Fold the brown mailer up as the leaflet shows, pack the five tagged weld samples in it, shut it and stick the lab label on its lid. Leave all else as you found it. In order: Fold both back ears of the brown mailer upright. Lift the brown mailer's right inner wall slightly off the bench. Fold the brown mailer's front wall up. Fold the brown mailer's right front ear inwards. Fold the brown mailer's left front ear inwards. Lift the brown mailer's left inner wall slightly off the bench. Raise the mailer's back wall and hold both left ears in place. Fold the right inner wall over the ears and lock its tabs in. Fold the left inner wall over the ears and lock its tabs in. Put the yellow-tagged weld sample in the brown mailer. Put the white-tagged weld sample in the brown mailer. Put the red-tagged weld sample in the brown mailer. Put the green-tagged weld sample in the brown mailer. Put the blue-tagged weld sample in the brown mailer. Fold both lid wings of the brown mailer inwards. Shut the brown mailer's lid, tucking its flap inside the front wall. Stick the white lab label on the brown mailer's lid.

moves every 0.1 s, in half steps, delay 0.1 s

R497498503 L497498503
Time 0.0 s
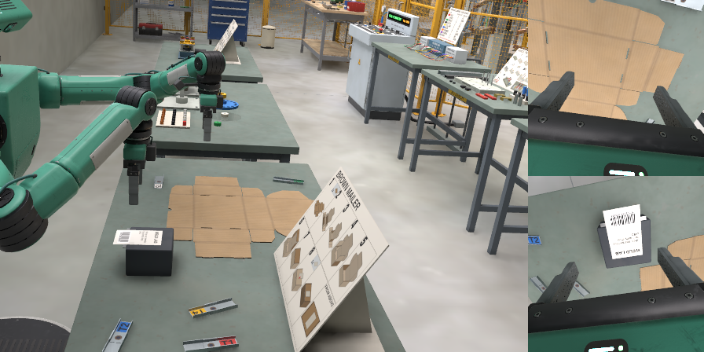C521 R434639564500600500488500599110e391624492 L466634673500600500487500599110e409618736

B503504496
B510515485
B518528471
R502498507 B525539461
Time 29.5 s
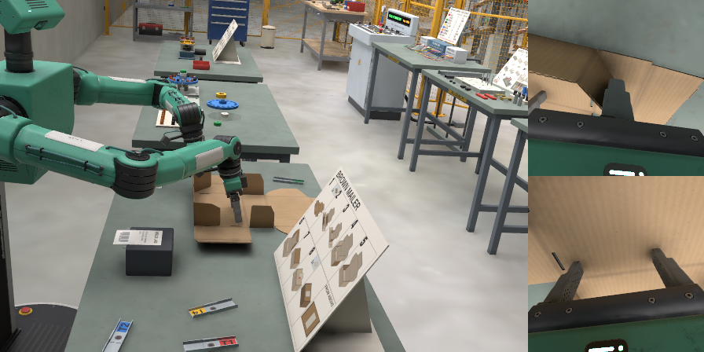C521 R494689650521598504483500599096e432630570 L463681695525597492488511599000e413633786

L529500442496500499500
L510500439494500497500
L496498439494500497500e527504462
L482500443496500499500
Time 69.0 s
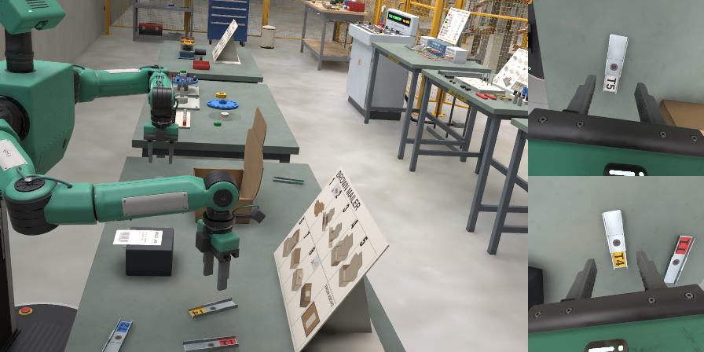C521 R486672525500600500553500415056e394626512 L426672704500600499599500511055e405623795

R502556504500504500500
R504570504500504500500
R504564504500504500500
R499546501
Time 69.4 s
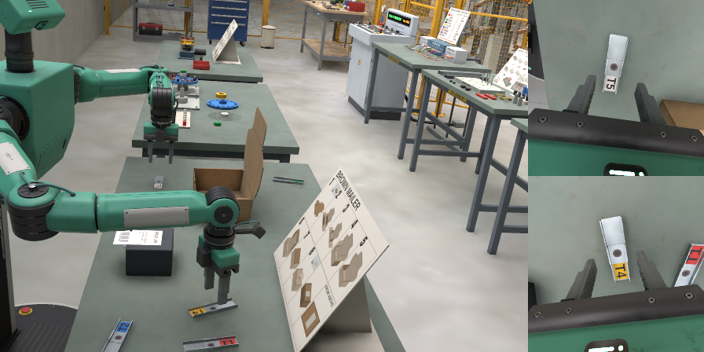C521 R487683526500600500551500414056e394630513 L426672704500600499599500511055e405623795

R497528500499502499463 L497498503
hold
R497502500
hold
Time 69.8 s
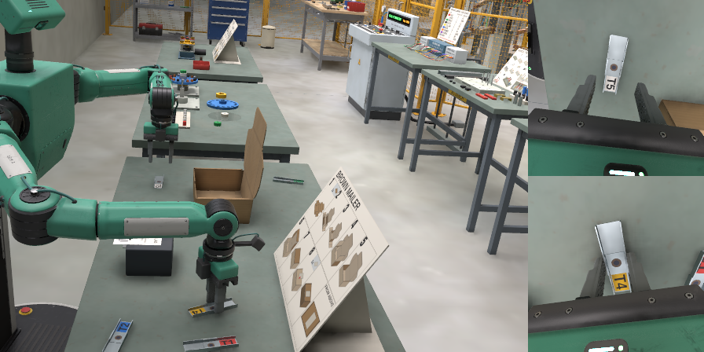C521 R487688526500600499550500413029e394633514 L426672704500600499599500511055e405623795

R497490503500498500500
R496456510500494500500
R497422524501484499500
R495424564500458500500
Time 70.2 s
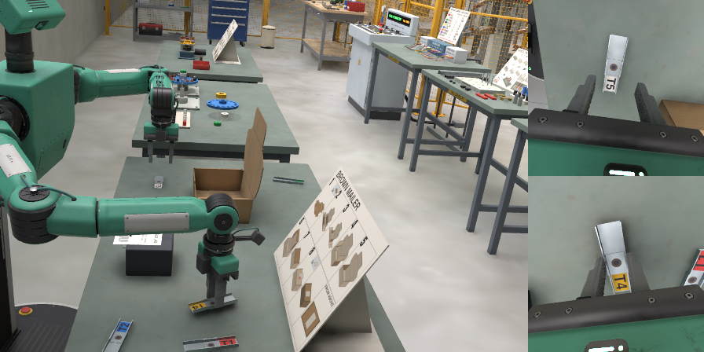C521 R487683527500600500552500415029e394631513 L426672704500600500599500511055e405623795

R495450602500434500500
R494472625500420500500 L499500501
R492476629501418501500
R494478630501416501500
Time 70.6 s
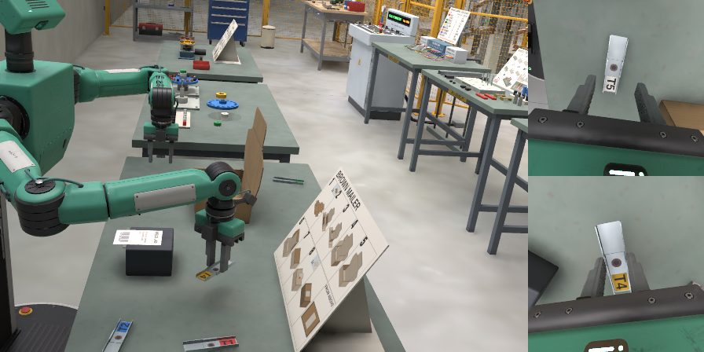C521 R486674548501600500586499449029e397628515 L426672704500600499599500511055e405623795

R496478628500418500500e547492541
R495480629500418500500e550492546
R494482630500418500500e553490552
R492484632500418500500
